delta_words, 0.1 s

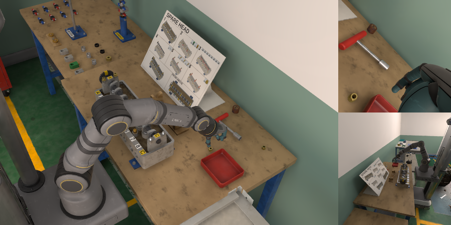R 187 1005 836, 0 100 0, 86 0 50, 30, tips 12 10 104, 12 68 106, 5 37 62. Base. Camera 1101, 1 72 70, 100 -2 0

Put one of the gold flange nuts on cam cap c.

R up 11 away 1 open 1t500500500i500501500m500500500 B500500500
